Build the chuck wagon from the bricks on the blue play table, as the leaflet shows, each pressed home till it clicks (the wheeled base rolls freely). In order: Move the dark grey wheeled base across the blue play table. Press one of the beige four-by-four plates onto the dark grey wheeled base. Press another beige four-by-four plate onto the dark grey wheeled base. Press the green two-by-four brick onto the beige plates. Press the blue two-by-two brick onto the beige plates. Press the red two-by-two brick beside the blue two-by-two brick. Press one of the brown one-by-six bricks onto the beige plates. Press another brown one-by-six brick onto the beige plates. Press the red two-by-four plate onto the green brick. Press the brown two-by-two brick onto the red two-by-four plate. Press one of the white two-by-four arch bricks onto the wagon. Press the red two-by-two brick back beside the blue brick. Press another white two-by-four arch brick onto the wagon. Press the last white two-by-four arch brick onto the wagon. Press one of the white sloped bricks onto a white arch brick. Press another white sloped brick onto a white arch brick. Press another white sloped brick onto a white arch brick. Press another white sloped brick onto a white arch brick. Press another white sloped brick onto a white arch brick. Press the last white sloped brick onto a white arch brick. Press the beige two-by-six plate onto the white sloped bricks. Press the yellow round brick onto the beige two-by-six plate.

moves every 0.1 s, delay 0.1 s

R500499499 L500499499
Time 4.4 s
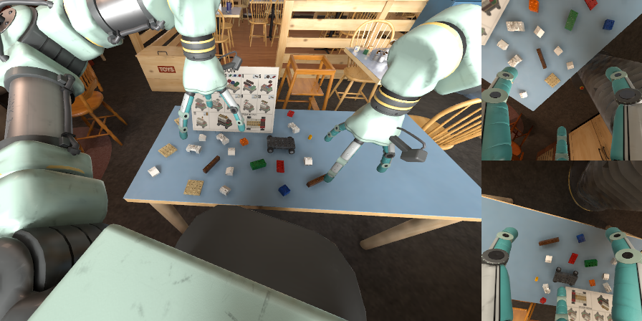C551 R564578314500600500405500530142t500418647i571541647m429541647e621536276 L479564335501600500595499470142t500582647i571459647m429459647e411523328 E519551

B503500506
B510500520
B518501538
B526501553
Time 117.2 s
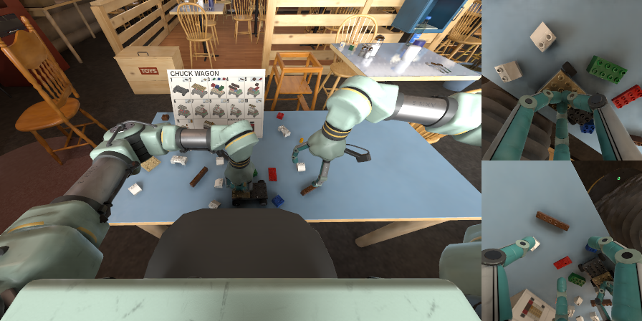C551 R555605326500600500409500459093t500446646i547527646m452527647e619545298 L498626322501600501525498597000t500507644i504495644m493497645e427574324 E500552

L497518497
L499499500500500500500
hold
hold
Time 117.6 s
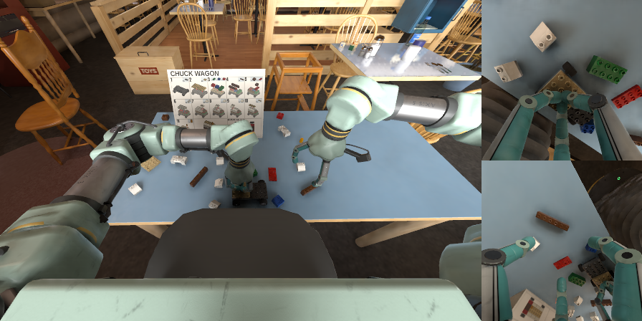C551 R555605326500600500409500459093t500446646i547527646m452527647e619545298 L498626322501600501525498597000t500507644i505495644m493497645e427575325 E500552

Lt500497499i497504498m507503497
Lt500496499i495505497m508504496
Lt500495498i494506496m509505495
Li493506495m510505494
L499498499t500502501i503500501m500499500
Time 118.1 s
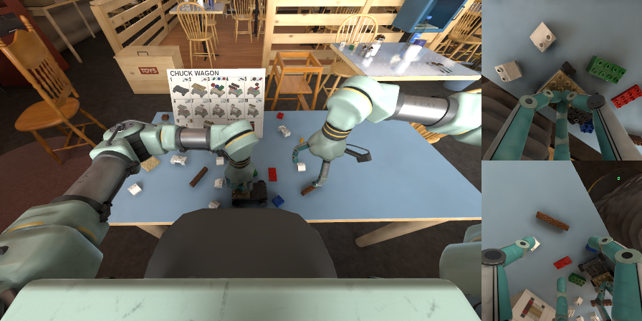C551 R555605326500600500409500459093t500446646i547527646m452527647e620545297 L498626322501600501525498597000t500507645i505495644m493496645e427574324 E500552

L500496498t500499500i498503499m505502498
L500495493t500495498i494505496m509505495
L501495489501500500500t500502501i502500502m499499501
L501496484t500502501
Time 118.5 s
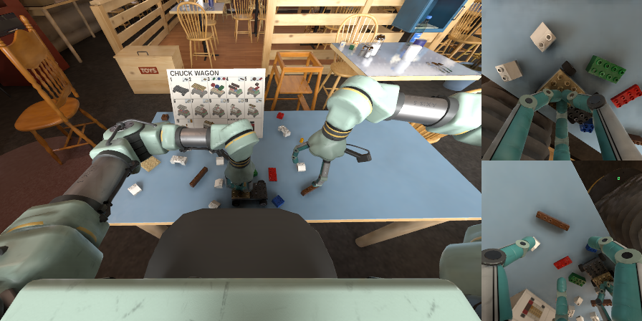C551 R555605326500600500409500459093t500446646i547527646m452527647e620545297 L498625321501600501525498597000t500507645i506496645m493496646e428574324 E500552

L499499500500500500500
hold
hold
hold
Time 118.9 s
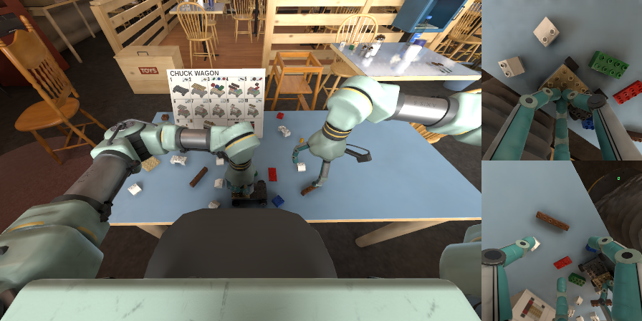C551 R555605326500600500409500459093t500446646i547527646m452527647e620545297 L498625320501600502525498597003t500509646i509495647m492495647e428573324 E500552

hold
L499498498
L500497495
L500497492
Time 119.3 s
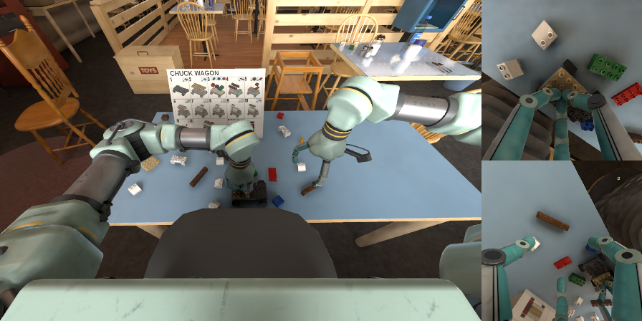C551 R555605326500600500409500459093t500446646i547527646m452527647e620545297 L498625320501600501525498597003t500509646i509495647m492495647e428573324 E500552

L501497489
L501498488499500501500
L501499490
L500500493
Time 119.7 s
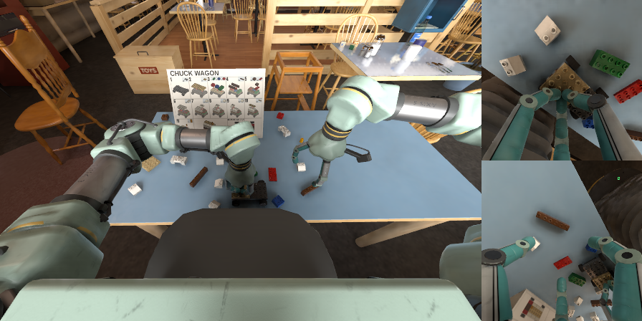C551 R555605326500600500409500459093t500446646i547527646m452527647e620545297 L498624318501600501525498597003t500509646i509495647m492495647e429573324 E500552

hold
hold
hold
hold
hold
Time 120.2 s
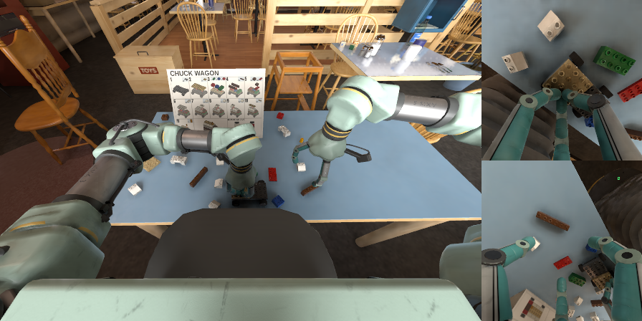C551 R555605326500600500409500459093t500446646i547527646m452527647e620545297 L498625316500600500525500597003t500509646i509495647m492495647e429574324 E500552

L499500499
hold
L499501499
L499501499
L499502499
L499503499
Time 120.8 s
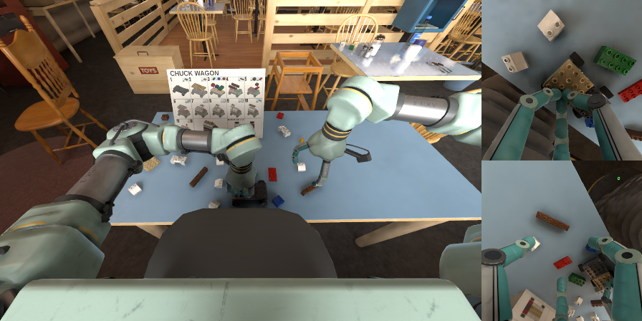C551 R555605326500600500409500459093t500446646i547527646m452527647e620545297 L498625316500600500525500597003t500509646i508495647m492495647e429574324 E500552

hold
L499503499
L499504499
L499505499
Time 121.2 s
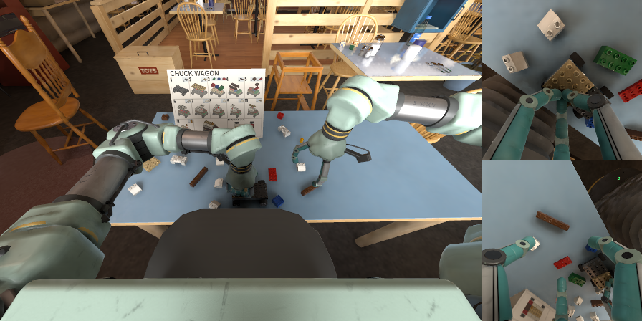C551 R555605326500600500409500459093t500446646i547527646m452527647e620545297 L498625316500600500525499597002t500509646i508496646m492496646e429574324 E500552

L499506499
hold
L499507499
Li502499501
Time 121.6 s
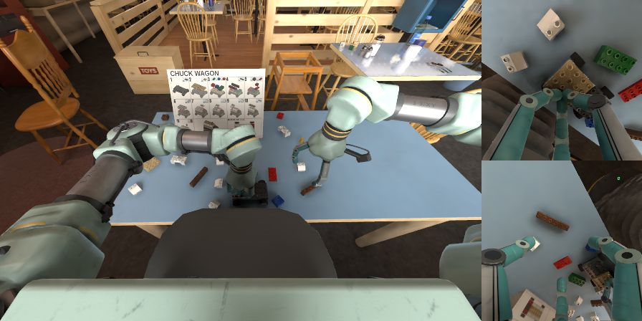C551 R555605326500600500409500459093t500446646i547527646m452527647e620545297 L499625316500600501525499597002t500509646i507496646m492496646e429574325 E500552

L499508499
Li502499502m499498502
L498509499
L498510499t500501501
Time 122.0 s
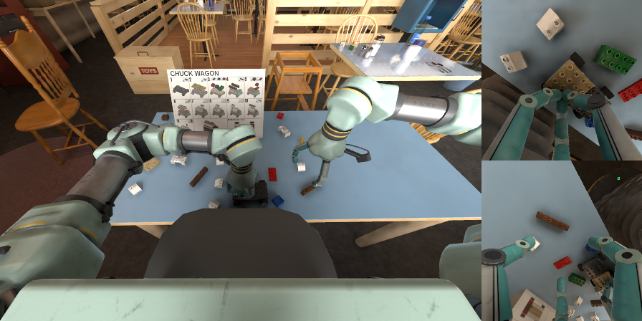C551 R555605326500600500409500459093t500446646i547527646m452527647e619545298 L499625317501600501525499597002t500509646i507496646m492496646e429574325 E500552

L498511500
L498510500i503499502
L498511499i503499502
L498512499
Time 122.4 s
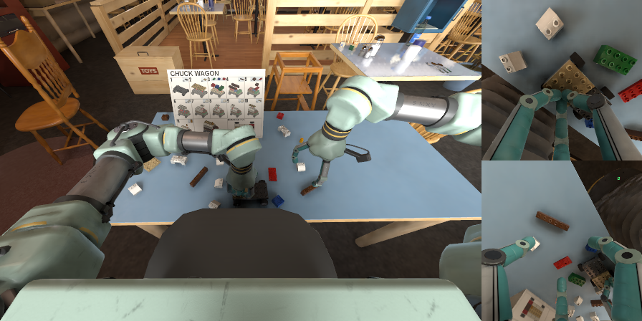C551 R555605326500600500409500459093t500446646i547527646m452527647e619545298 L499626317501600501525499597001t500508646i507495646m492495646e429575325 E500552

Lt500502501m498498502
L497513500i504499502
L497514500t500503501
L497515499t500503502
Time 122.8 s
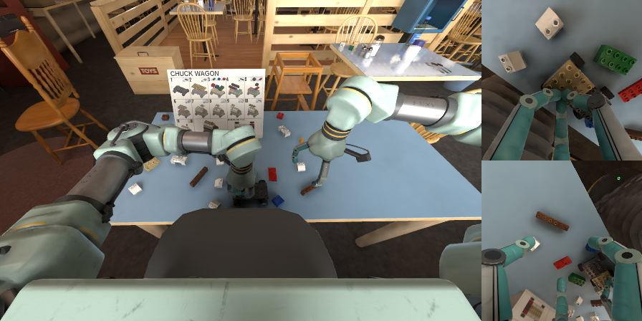C551 R555605326500600500409500459093t500446646i547527646m452527647e619545298 L499626317501600501525499597001t500508646i507495646m492495646e429575325 E500552

L498515499
L498516499i504500503
L498517499t500504502
Li505500503m497499503
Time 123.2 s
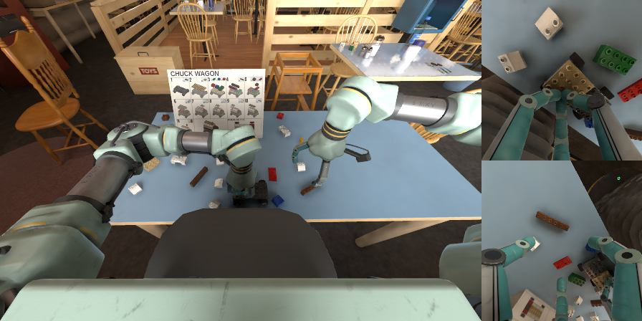C551 R555605326500600500409500459093t500446646i547527646m452527647e619545298 L499626317501600501525499597001t500508646i507495646m492495646e429575325 E500552

L498499500500500500500t500505502
Lt500505503
hold
hold
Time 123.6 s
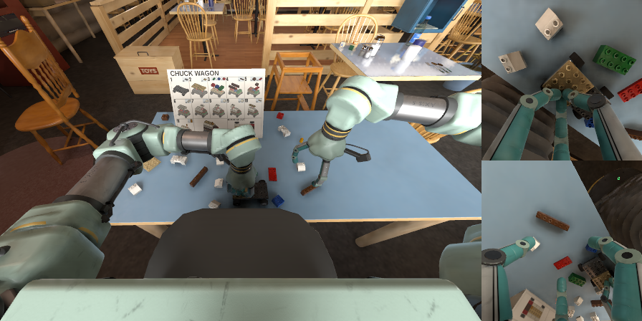C551 R555605327500600500409500459093t500446646i547527646m452527647e619545298 L499625317501600501525499597004t500510647i508495647m493494647e429574325 E500552

Li504500502
Lm497500501
L498501499500500501500t500502500m496500500
L498500503t500503500i504498501m496499500
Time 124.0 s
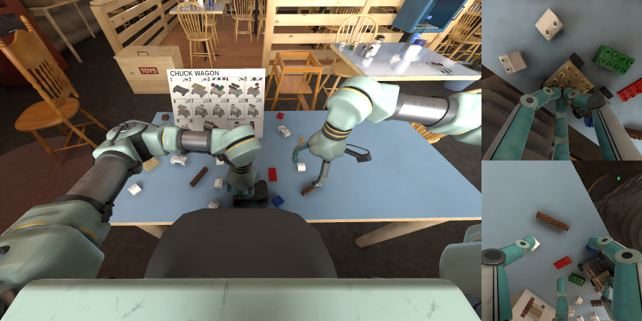C551 R555605326500600500409500459093t500446646i547527646m452527647e620545297 L499625317501600501525499597005t500511648i510496648m491495648e429574324 E500552

L498497507499499501500
L499498512499499501500t500500499m500500499
L500500515t500498499i503500500m502500499
L500501512500500501500t500497499i498500499m502501499
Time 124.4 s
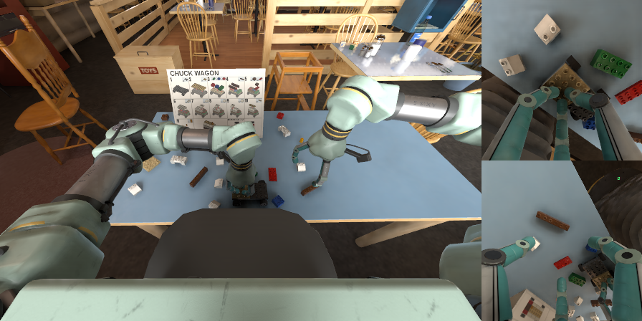C551 R555605326500600500409500459093t500446646i547527646m452527647e620545297 L499625319500600500525500597011t500513647i513494649m489494647e429573324 E500552

L500501507i497501498
hold
hold
Li499500500
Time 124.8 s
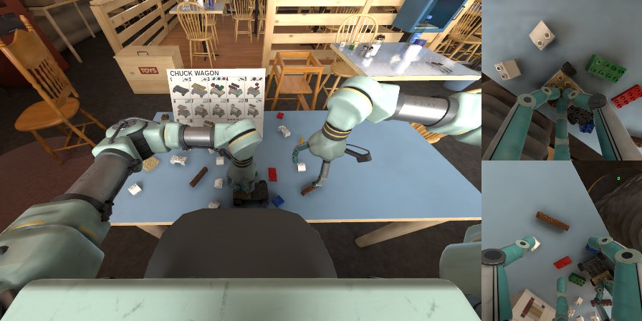C551 R555605326500600500409500459093t500446646i547527646m452527647e620545297 L499626322499600500525500597006t500511647i510495647m490495647e429573325 E500552

hold
hold
L499500499
L499502499
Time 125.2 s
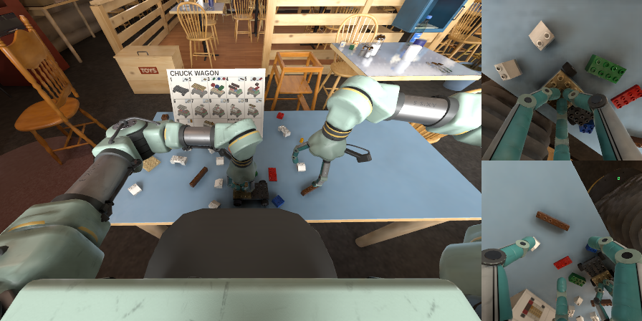C551 R555605326500600500409500459093t500446646i547527646m452527647e620545297 L499626322499600500525500597006t500511647i510494647m490495647e430573325 E500552

L499505499
L499507500
L499509500m499499501
L499511499
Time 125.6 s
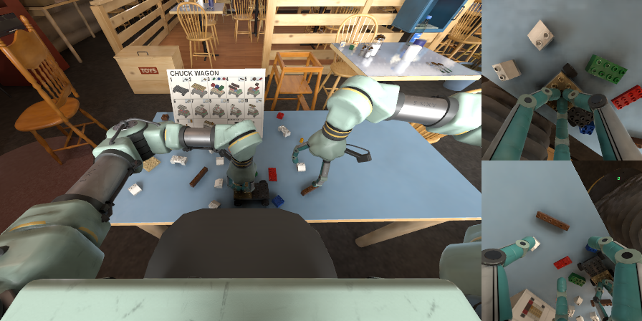C551 R555605326500600500409500459093t500446646i547527646m452527647e620545297 L499627322499600500525500597004t500510646i509494647m492496645e429573325 E500552

L498513499
L498515498t500502501m497497502
L497516498i501501501
L497517498m496497502
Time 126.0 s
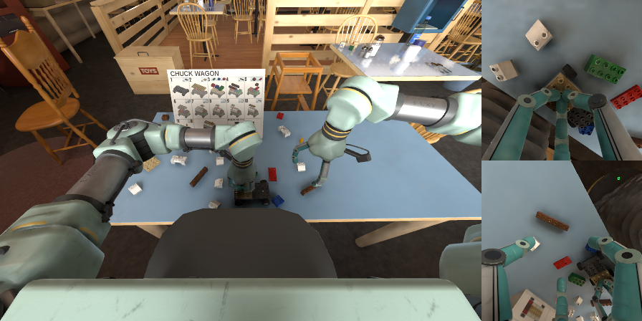C551 R555605326500600500409500459093t500446646i547527646m452527647e619545298 L499627323500600501525499597002t500509646i508494646m493496645e429574325 E500552

Lt500503502i502502502m495497503
L497518498m494496503
Lt500504502
Lt500504503m493496504
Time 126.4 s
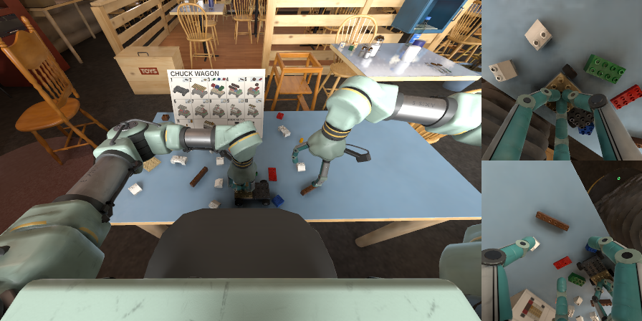C551 R555605326500600500409500459093t500446646i547527646m452527647e619545298 L499627323500600502525498597002t500509645i508493645m493496645e430574325 E500552

Li503503503
Lt500501501i500503500m500500501
Lt500497499i496504498m504503498
Lt500498499
hold
